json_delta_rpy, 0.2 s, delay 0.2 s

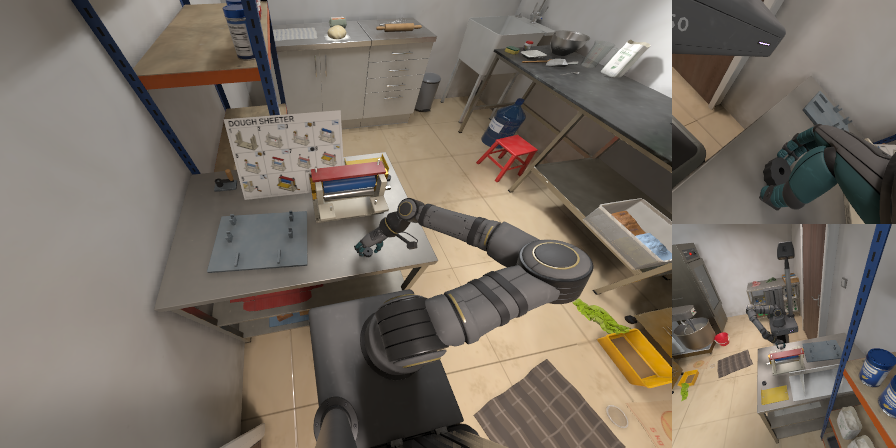R 344 -34 20, 0 0 -100, 1 100 0, 37, tips 13 14 105, 18 64 106, 4 63 105. Base. Head -11 55. Camera 10 144 703, 56 -11 -82, -19 -98 0

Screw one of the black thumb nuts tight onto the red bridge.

{"arm": {"grip": 0.18, "thumb": {"thumb_x": 0.1, "thumb_y": 3.1, "thumb_z": 0.0}, "index": {"index_x": 0.0, "index_y": -3.2, "index_z": 0.0}, "middle": {"middle_x": 0.0, "middle_y": -2.8, "middle_z": 0.1}}}
